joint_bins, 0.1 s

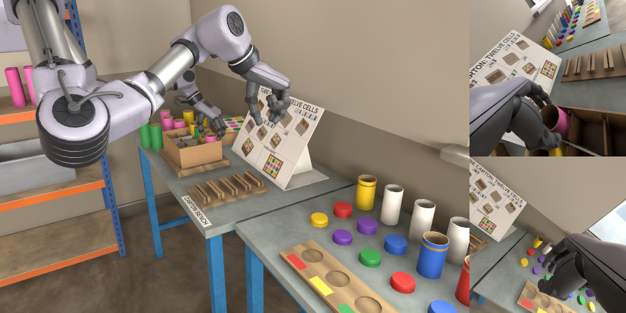R joints -6 49 132 34 -79 32, 438 -381 1133, 1 1 -100, 100 -1 1, 21, tips 15 29 124, 22 65 125, 5 65 125, -11 40 66, -27 37 60. L joints 14 -3 83 25 -72 -51, 530 174 901, 2 1 -100, -67 75 -1, 55, tips 14 -12 124, 24 -82 125, 5 -81 126, -12 -43 57, -28 -40 52. Torso joints 618. Base. Camera 36 -1027 1374, 41 82 -40, 89 -46 -4

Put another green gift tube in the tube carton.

128 128 128 128 128 128 55 128 128 128 128 128 128 128 128 128 128 128 128 128 128 128 128 128 133 127 123 130 147 128 128 128 128 128 128 128 128 128 128 128 129 128 128 128 128 128 128 128
